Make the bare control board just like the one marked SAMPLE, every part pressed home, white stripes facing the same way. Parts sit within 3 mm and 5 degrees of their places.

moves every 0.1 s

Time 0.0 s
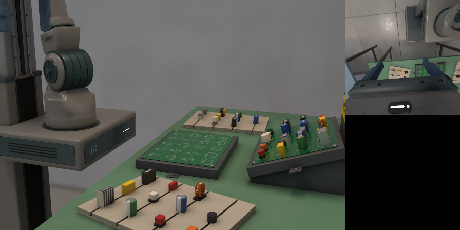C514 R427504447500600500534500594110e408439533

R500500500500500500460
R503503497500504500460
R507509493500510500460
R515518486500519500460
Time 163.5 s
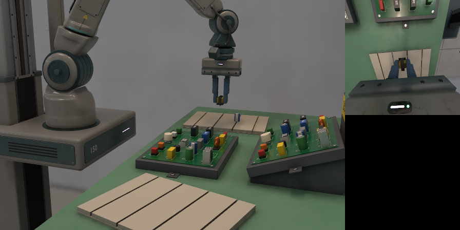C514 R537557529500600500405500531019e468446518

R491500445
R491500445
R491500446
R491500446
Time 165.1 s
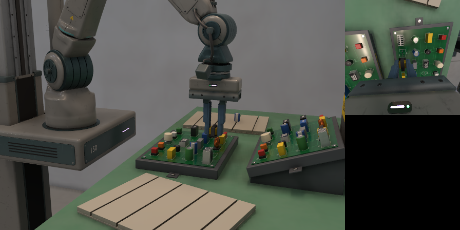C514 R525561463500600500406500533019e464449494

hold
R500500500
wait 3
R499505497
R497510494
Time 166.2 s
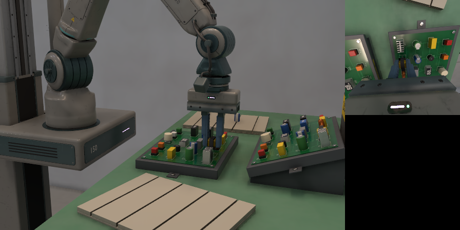C514 R524568460500600500406500533019e466452491

R500509501
R500507501
R500507500
R500507500
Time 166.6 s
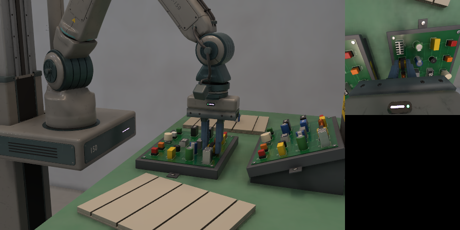C514 R524572460500600500406500533019e468453490

R500505500
hold
hold
R500500500
hold
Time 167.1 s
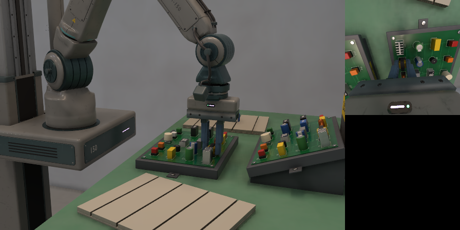C514 R524572460500600500406500533019e468453490

hold
hold
R500500500500500500514
R500500500500500500506
hold
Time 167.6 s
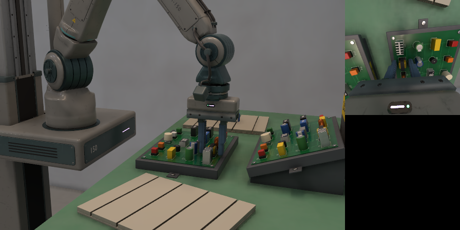C514 R524572460500600500406500533024e468453490

hold
R501497500
R500489500
R502481506
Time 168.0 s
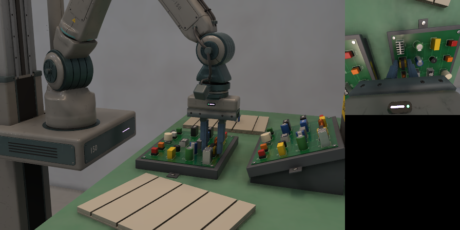C514 R524570460500600500406500533025e467452490

R506477521
R512479537500500500507
R516488549
R517495553
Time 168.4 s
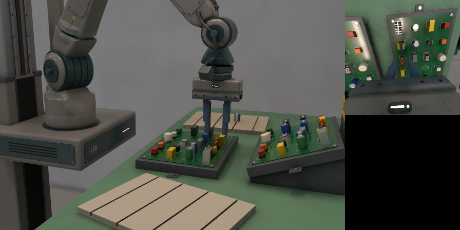C514 R528563473500600500406500533032e465449498

R518499555
R518499556
R518500556
R518501556501499500500
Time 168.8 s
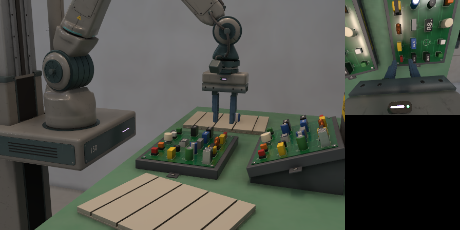C514 R536562495500600500406500534032e469448506

R518500556
R518500556500499500500
R518500555
R518501556
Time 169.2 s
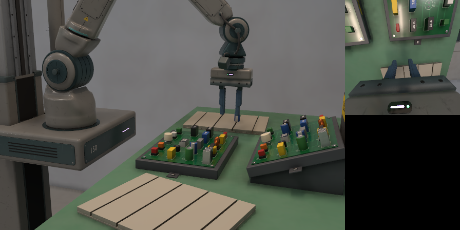C514 R544562518500600500405500532032e475450513

R518500555
R518501555500499500500
R517503553
R515507546
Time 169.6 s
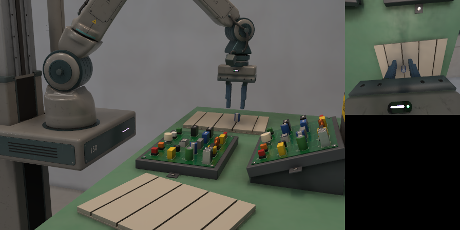C514 R551563540500600499405500532032e482454522

R510510531
R506510516
R502509505
R501506501
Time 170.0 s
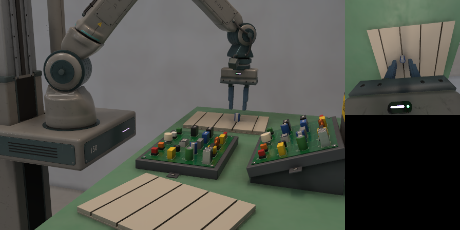C514 R554567549500600499405500532032e487458525

R499504500501499500500
R499502500
hold
hold
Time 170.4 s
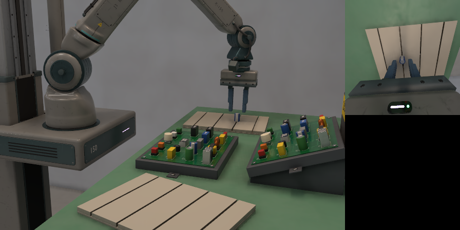C514 R554568549500600500405500531032e487458525

hold
R500504500
R500508500
R500511500
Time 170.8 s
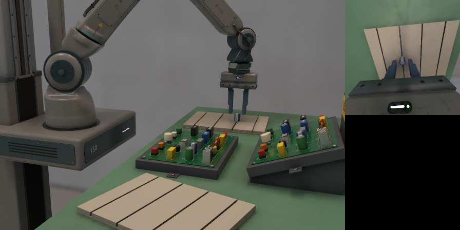C514 R554570549500600500405500531032e488459525

R500511500
R500510500
R500509500500500500468
R500505500
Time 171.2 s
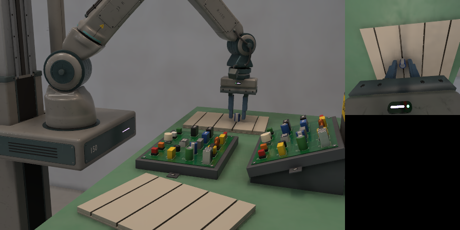C514 R554574549500600500405500531017e490460525

hold
hold
R500499500
R500492500
R500483499
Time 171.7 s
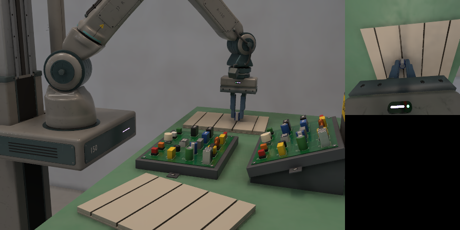C514 R554572549500600500405500531016e490460525

R498474498
R496470495500501500500
R492471488500509500500
R488476481500518500500
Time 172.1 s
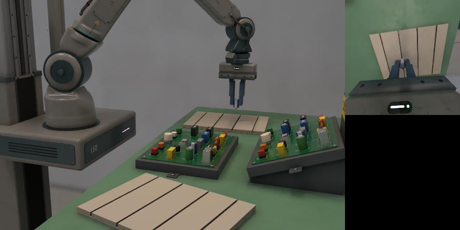C514 R552561546500600500408500538016e483455524

R484484475500530501500
R482489473499539501500
R481495471499545501500
R480497471500545500500
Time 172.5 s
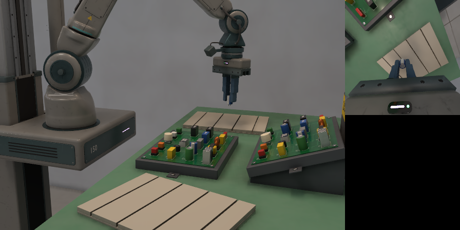C514 R544557535500600500441500581016e474449524

R481499471500545500500
R481500471500545500500
R481500471500545501500
R480500471500545501500
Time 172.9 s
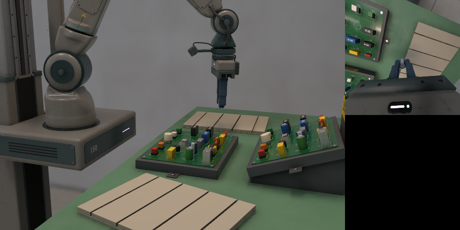C514 R536557523500600501501499600016e467446523

R480499471499544501500
R480500471499544501500
R481500471499545500500
R481500470500545500500
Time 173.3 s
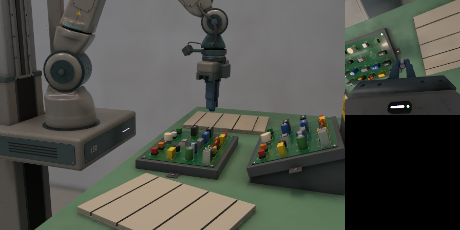C514 R528557512500600500560500580016e462443522

R480500471500545500500
R480500471500545500500
R481500471499545500500
R481500471499545501500
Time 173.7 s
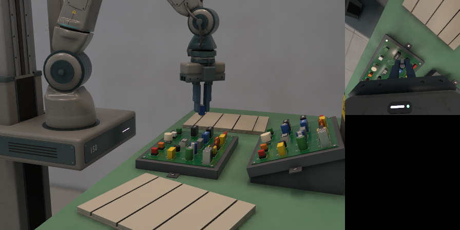C514 R520557500500600500596500529016e457442521

R481501471500545501500
R481503472500543500500
R485505477499536500500
R489507484499526500500
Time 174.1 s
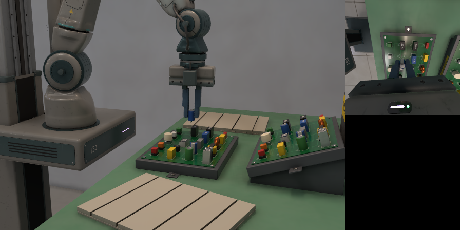C514 R513558490500600500597500474016e455441520

R495508492500514500500
R498507497500505500500
R500505500
hold
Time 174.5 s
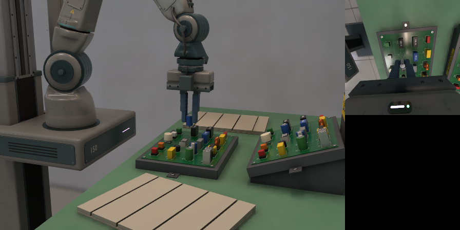C514 R512561489500600500594500466016e457442519

R500501500
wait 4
R500504502
R500509503
R500514503500501500500
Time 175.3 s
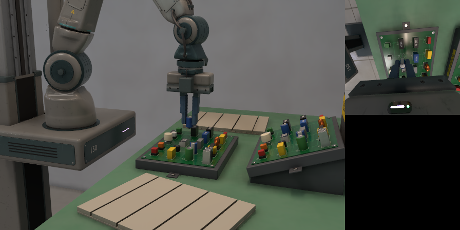C514 R512563489500600500594500467016e458442519

R500515502
R500513501
R500511501
R500509500
